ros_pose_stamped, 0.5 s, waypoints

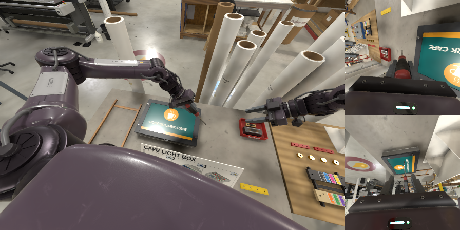R 517 -187 1175, -6 71 -71, -100 -8 1, 47. L 487 62 1123, 5 -65 -76, -6 75 -65, 29. Base. Head 23 57. Camera 121 26 1626, 49 21 -84, 39 -92 0
right_pose: {position: {x: 0.5169, y: -0.1871, z: 1.1754}, orientation: {x: -0.677, y: 0.628, z: 0.284, w: 0.258}}
right_gripper: {position: 0.0466}
left_pose: {position: {x: 0.4867, y: 0.0619, z: 1.1228}, orientation: {x: -0.039, y: 0.936, z: -0.349, w: 0.013}}
left_gripper: {position: 0.0290}
base: {forward: 0.0000, left: 0.0000, turn_left: 0.000}
head: {pan: 0.399, tilt: 0.999}

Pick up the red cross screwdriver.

right_pose: {position: {x: 0.5169, y: -0.1867, z: 1.1755}, orientation: {x: -0.678, y: 0.627, z: 0.283, w: 0.259}}
left_pose: {position: {x: 0.4823, y: 0.0583, z: 1.1225}, orientation: {x: -0.020, y: 0.944, z: -0.328, w: 0.012}}
left_gripper: {position: 0.0005}
base: {forward: -0.0001, left: 0.0003, turn_left: 0.000}
